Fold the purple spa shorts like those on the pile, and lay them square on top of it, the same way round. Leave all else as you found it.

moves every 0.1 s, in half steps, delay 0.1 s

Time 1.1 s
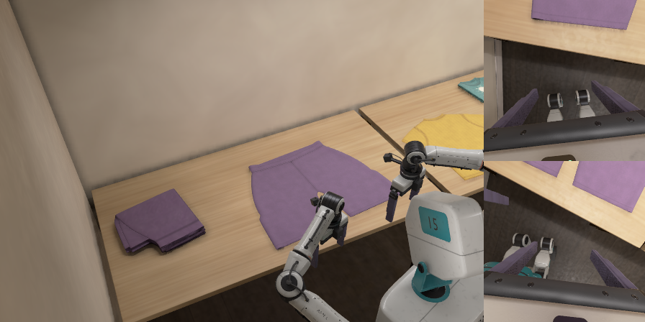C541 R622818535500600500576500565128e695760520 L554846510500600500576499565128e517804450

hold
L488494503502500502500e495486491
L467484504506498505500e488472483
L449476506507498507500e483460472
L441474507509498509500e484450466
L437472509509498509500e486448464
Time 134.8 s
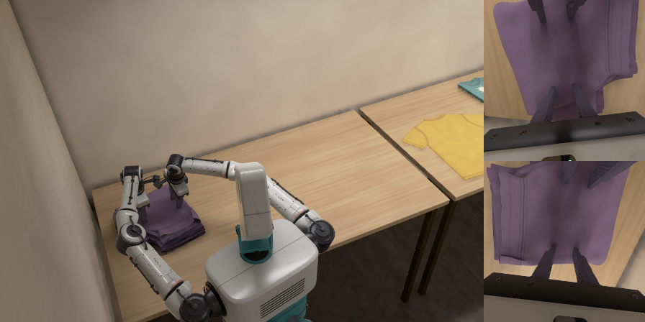C541 R408854589484597518448476582040e492792557 L375854570492599508553511416040e392790489

R498504500
R500504500 L500504500
R502502500 L500504498
R502502498 L502504496
R503502494 L505502494
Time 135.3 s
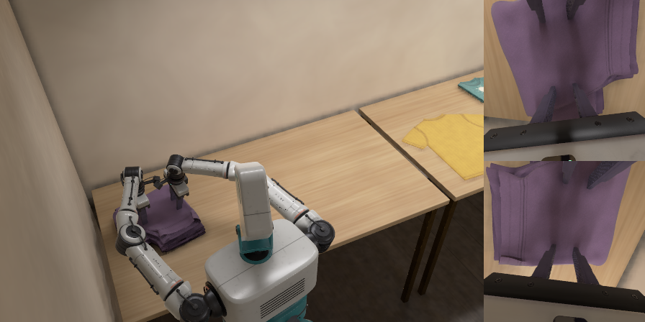C541 R408854588484597518448476582040e492792557 L375855570492599508553511416040e391790489

R505502493 L505502494
R507504493 L505502493
R507504493 L507504491
R505504491 L507502491
R505504491 L507502491
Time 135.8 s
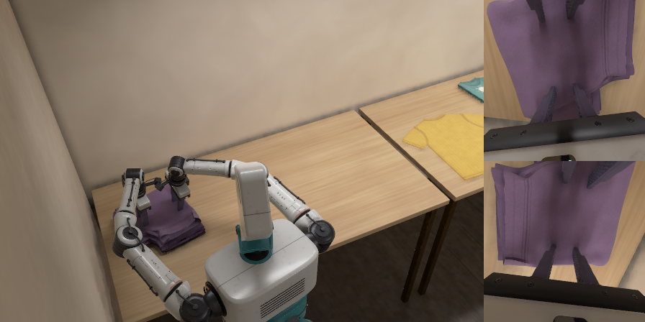C541 R410855586484597518448476582040e494791559 L377855568492599509553512416040e389789486

R505504491 L507504493
R505504491 L505504493
R505504493 L505502494
R505504493 L505502494
L502504496
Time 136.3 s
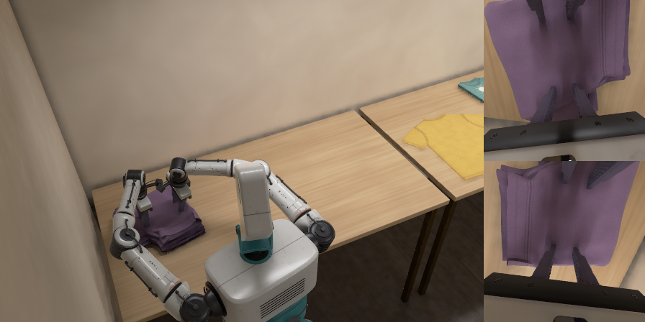C541 R411855585484597518448476582040e496790560 L378856566492599509553511416040e388788484

hold
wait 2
R500496498 L500496498
R502488496 L498486498
R502480496500500498500 L496478498
R502474500500502498513 L498472498500500500513
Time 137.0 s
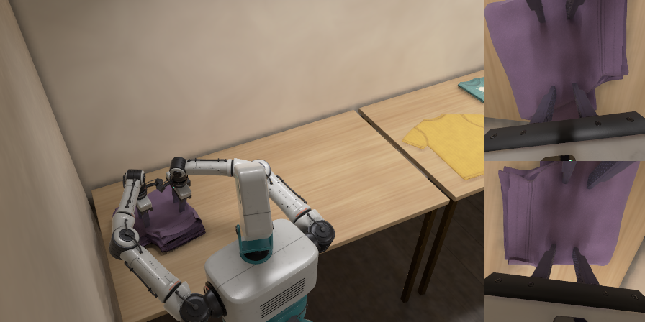C541 R411853584484597518448477582040e496789560 L378854565492599508553511416040e388787484

R504470500 L498470500
R504470500498500500533 L498468500500500500533
R504468498 L498468498
R504468498500500500530 L498466498500500500532
R506468501500500498500 L498466498
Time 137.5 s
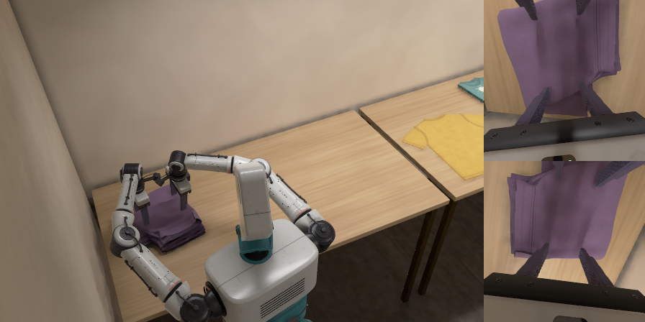C541 R412845584485597517448478582073e496787559 L377846565492599508553511416073e389785484

R504468500500500498524 L498468496500500500524
R502472498 L496470496e506484497
R502476498498500500510 L496472498500500500510e508484499
R504478498 L498474500e510488501
R502482498 L498480500
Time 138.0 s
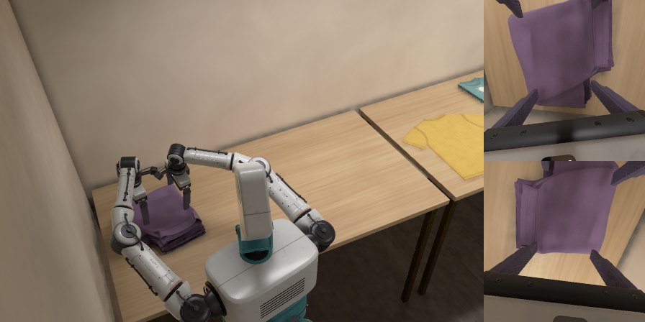C541 R413837584486598517448478582128e496784557 L377837564492599509553511416128e391781484

R500488498 L498488500
hold
hold
hold
B497500500
B489500500
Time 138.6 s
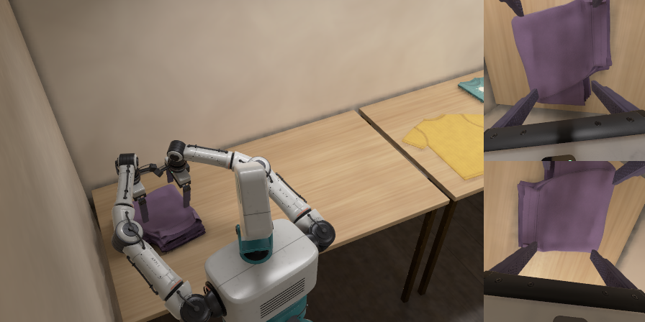C541 R414835583486598516448479583128e495783556 L376834564493599508553511416128e392780484

B478500500
B466500500
B456500500
B448500500
B442500500
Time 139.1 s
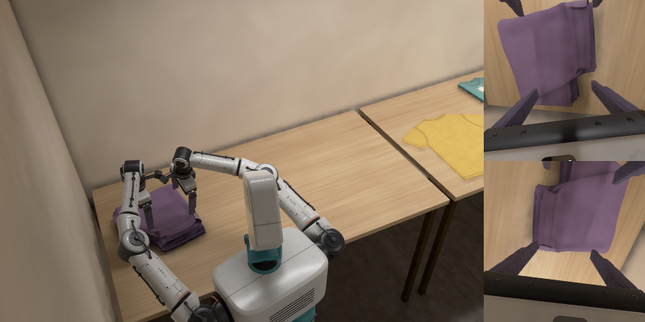C541 R421835572486598516448479583128e503783544 L384834553493599508553511416128e400780472

B438500500
B437500500
B437500500
B439500500
B444500500
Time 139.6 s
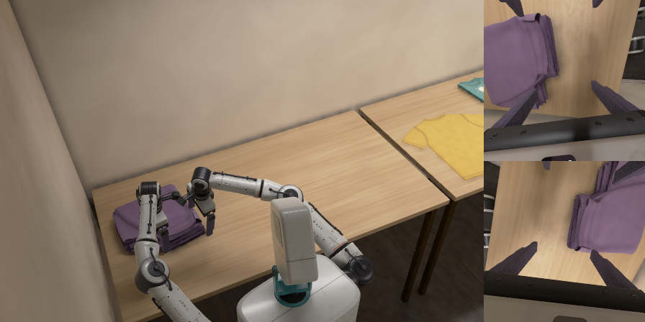C541 R440835543486598516448479583128e522783516 L403834524492599508553511416128e419780444

B451500501
B460500501
B470500500
B481500499
B492500500
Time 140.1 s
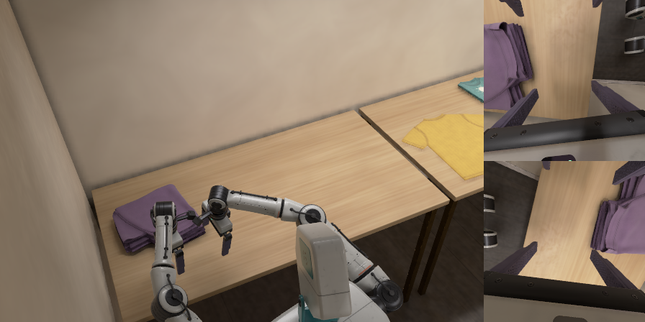C541 R454834522486598517448478582128e536783495 L417834503492599509553511416128e433780423

hold
hold
hold
hold
hold
